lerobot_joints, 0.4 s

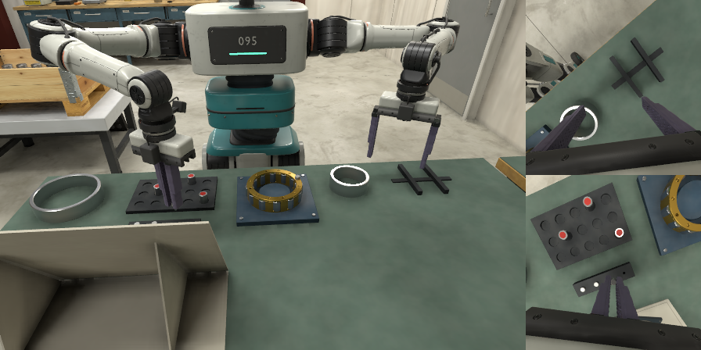R joints 103 38 -107 100 -82 79 -92, 469 -174 944, 0 0 -100, 47 88 0, 12. L joints 116 91 -115 128 91 -91 9, 316 384 953, 0 0 -100, 47 88 0, 122. Torso joints 380. Base. Camera 1078 24 1405, -84 1 -55, 2 100 -2
{"right_j1.pos": 102.8, "right_j2.pos": 38.2, "right_j3.pos": -107.2, "right_j4.pos": 99.7, "right_j5.pos": -81.7, "right_j6.pos": 79.3, "right_j7.pos": -92.5, "right_grip.pos": 9, "left_j1.pos": 116.5, "left_j2.pos": 91.0, "left_j3.pos": -114.8, "left_j4.pos": 128.3, "left_j5.pos": 90.7, "left_j6.pos": -91.4, "left_j7.pos": 9.2, "left_grip.pos": 95, "t1.pos": 380.3, "forward.pos": 0.0, "left.pos": 0.0, "turn_left.pos": 0.0}

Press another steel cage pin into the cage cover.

{"right_j1.pos": 104.2, "right_j2.pos": 31.6, "right_j3.pos": -104.5, "right_j4.pos": 107.8, "right_j5.pos": -80.4, "right_j6.pos": 80.0, "right_j7.pos": -78.1, "right_grip.pos": 0, "left_j1.pos": 116.4, "left_j2.pos": 91.0, "left_j3.pos": -114.8, "left_j4.pos": 128.3, "left_j5.pos": 90.7, "left_j6.pos": -91.3, "left_j7.pos": 9.2, "left_grip.pos": 95, "t1.pos": 380.3, "forward.pos": -0.1, "left.pos": 0.0, "turn_left.pos": 0.0}
